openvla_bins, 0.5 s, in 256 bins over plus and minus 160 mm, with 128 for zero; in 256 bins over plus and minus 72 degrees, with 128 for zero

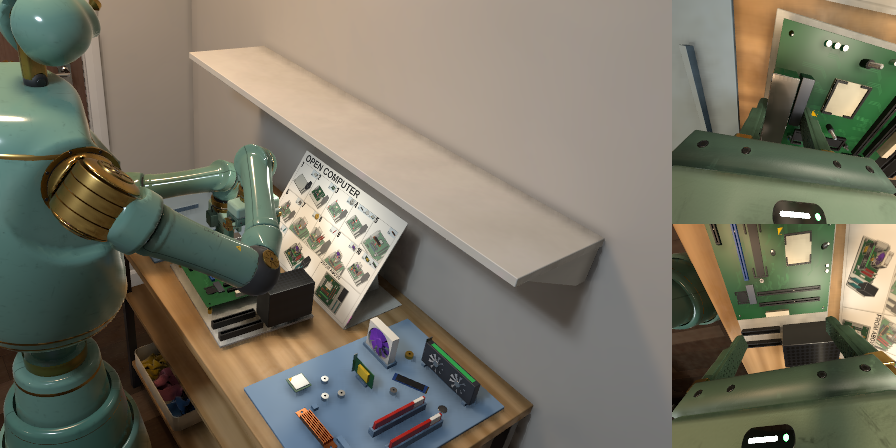R -198 45 1378, -11 84 53, 77 -26 58, 110. L -299 58 1566, -11 84 53, 53 50 -69, 44. Base. Camera 964, 11 -84 -53

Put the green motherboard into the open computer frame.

128 128 128 128 128 128 255 128 130 129 129 127 128 78 128 128 128
